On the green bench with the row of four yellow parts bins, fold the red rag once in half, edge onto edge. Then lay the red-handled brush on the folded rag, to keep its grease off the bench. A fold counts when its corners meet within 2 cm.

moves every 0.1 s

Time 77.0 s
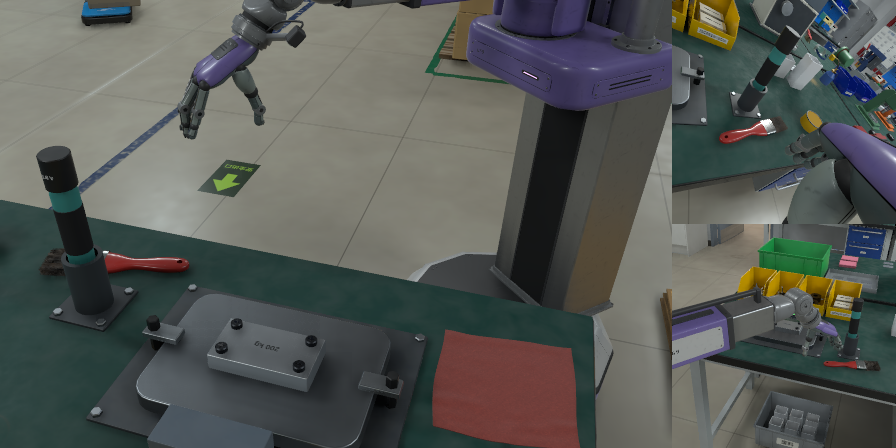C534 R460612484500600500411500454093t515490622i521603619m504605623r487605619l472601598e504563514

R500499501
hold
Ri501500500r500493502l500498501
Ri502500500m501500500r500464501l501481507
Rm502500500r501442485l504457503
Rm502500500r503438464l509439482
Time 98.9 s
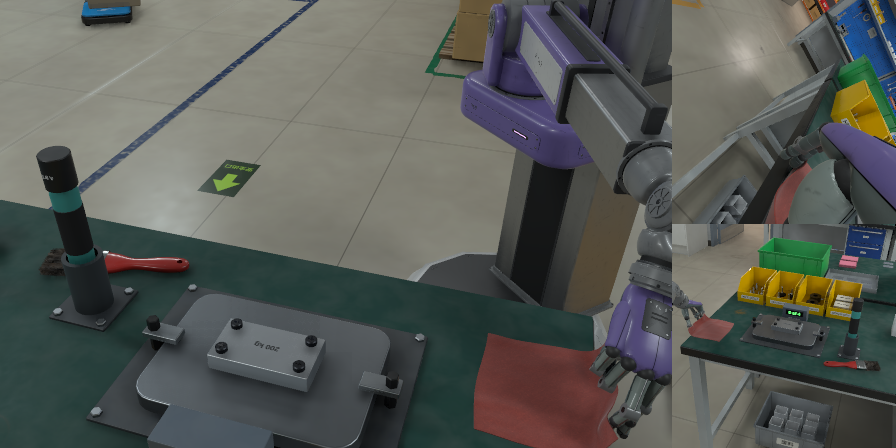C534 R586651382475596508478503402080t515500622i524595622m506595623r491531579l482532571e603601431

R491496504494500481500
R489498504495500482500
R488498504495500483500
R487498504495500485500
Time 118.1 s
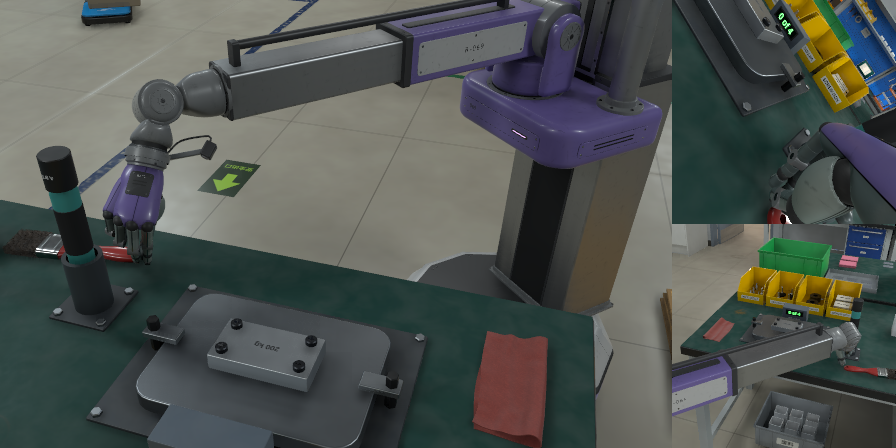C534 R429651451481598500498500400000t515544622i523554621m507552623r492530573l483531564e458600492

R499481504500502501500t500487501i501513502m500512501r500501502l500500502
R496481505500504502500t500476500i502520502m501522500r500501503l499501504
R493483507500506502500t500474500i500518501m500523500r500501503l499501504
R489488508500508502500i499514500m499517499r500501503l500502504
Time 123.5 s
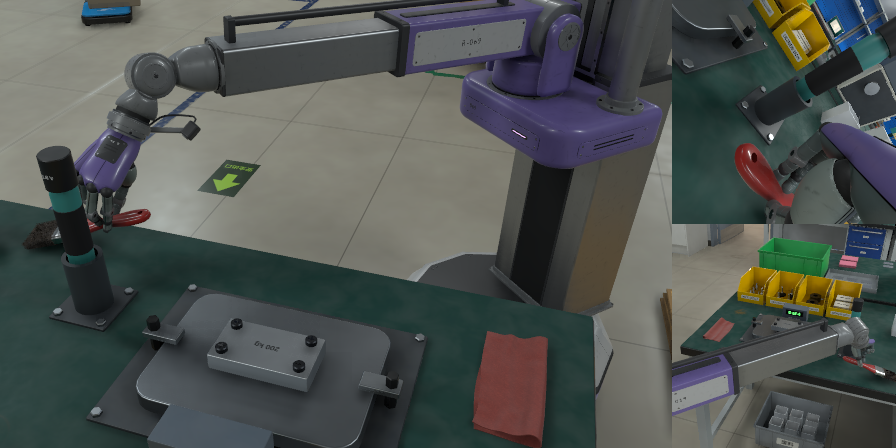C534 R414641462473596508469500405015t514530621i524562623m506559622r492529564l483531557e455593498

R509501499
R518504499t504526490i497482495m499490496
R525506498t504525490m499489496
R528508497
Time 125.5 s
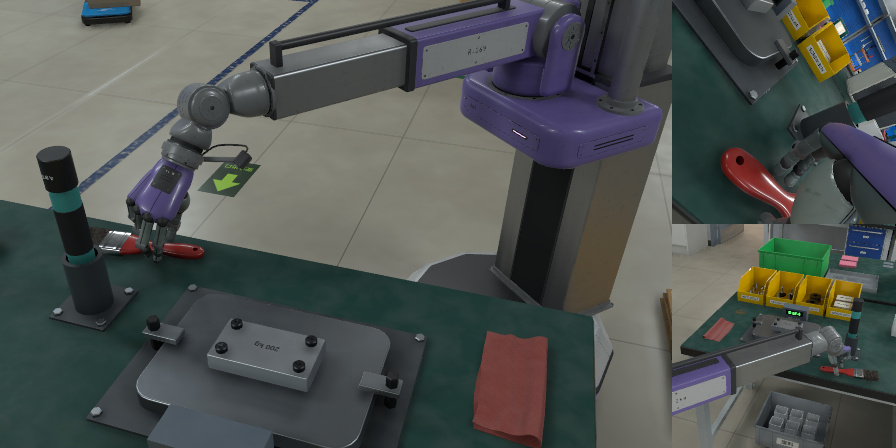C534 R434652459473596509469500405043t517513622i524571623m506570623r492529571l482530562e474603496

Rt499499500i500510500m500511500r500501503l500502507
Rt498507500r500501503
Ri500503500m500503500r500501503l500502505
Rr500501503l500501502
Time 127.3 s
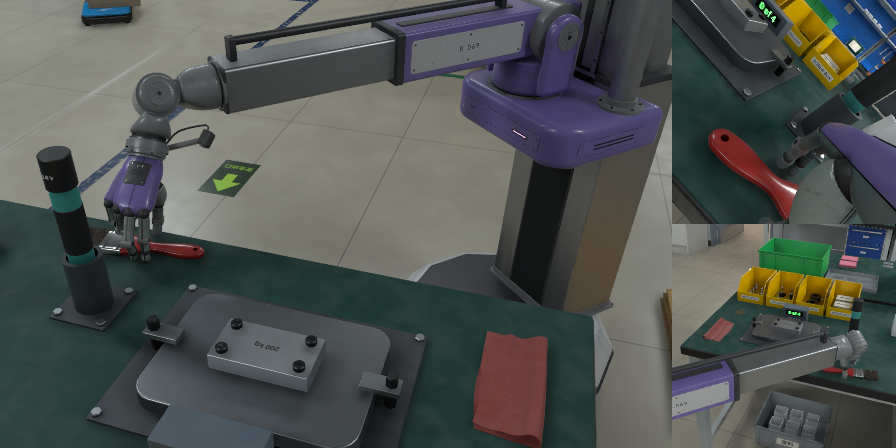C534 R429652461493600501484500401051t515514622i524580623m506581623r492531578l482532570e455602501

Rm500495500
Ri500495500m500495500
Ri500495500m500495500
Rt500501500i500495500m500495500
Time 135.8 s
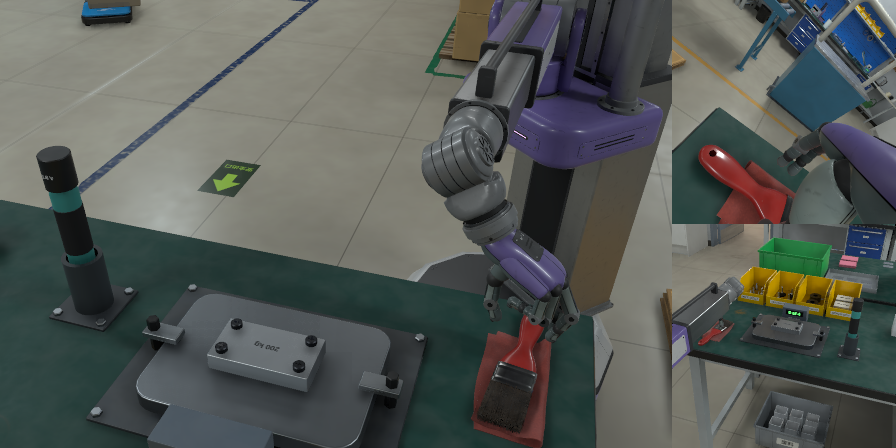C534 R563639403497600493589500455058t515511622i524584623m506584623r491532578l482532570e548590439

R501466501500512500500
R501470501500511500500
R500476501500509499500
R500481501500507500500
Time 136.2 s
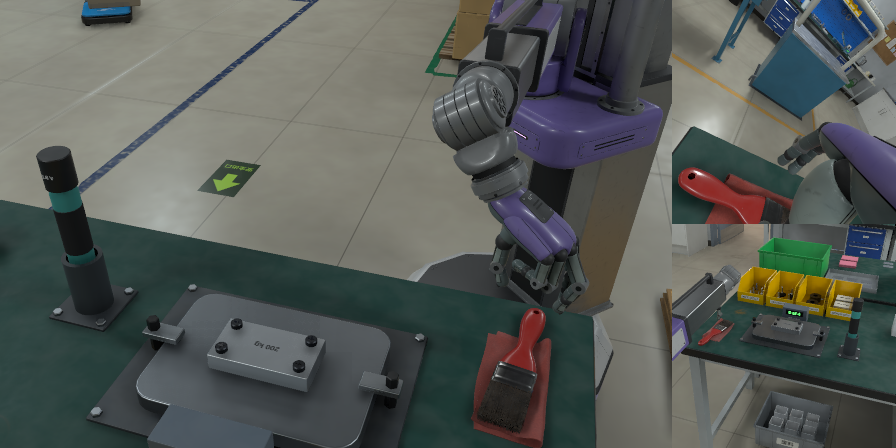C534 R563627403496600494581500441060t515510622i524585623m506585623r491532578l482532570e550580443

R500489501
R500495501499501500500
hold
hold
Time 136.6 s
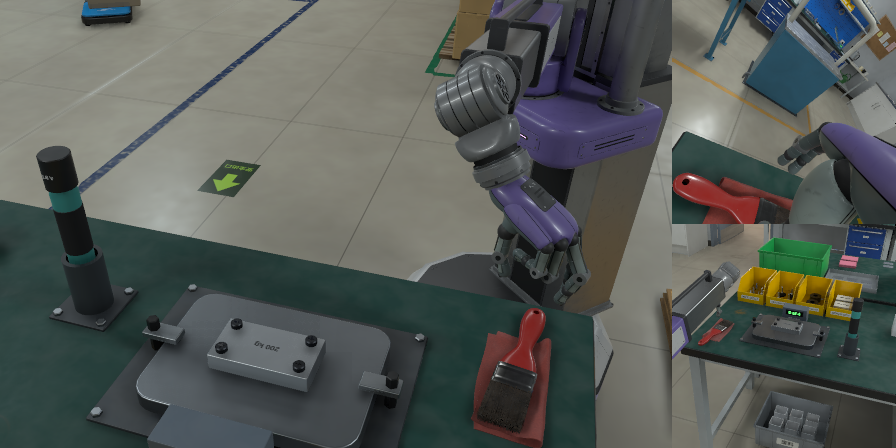C534 R563624403496600494579500439060t515510622i524585623m506585623r491532578l482532570e550578444

hold
hold
hold
hold
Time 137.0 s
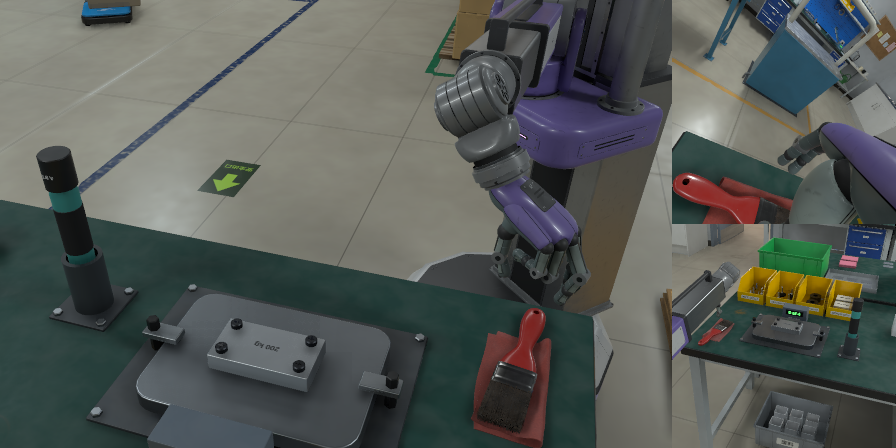C534 R563624403496600494579499439060t515510622i524585623m506585623r491532578l482532570e550578444

hold
hold
hold
hold
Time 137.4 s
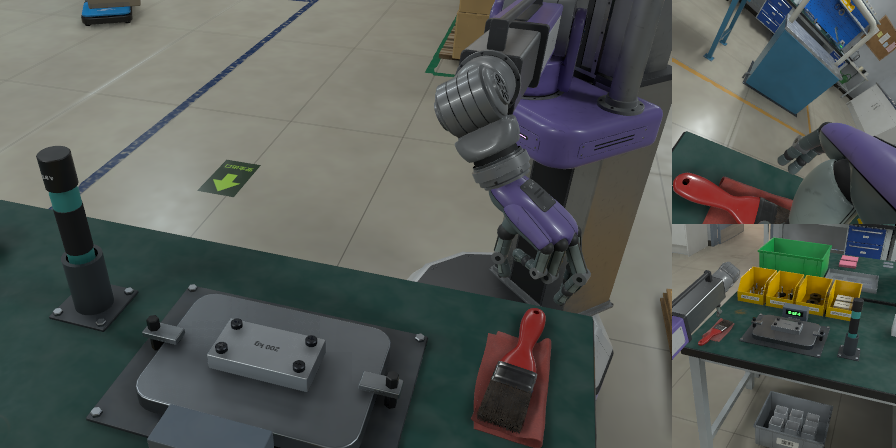C534 R563624403496600494579499439060t515510622i524585623m506585623r491532578l482532570e550578444

done
